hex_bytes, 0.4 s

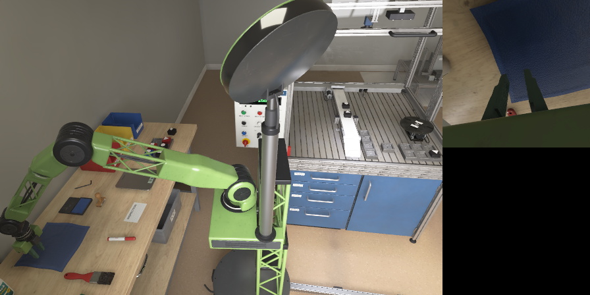R -897 1144 749, 0 100 1, 16 -1 99, 29. Base. Camera 1296, -4 62 79, 100 6 0

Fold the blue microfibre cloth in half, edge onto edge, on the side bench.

7CB6FD9BC800800800B77800800800
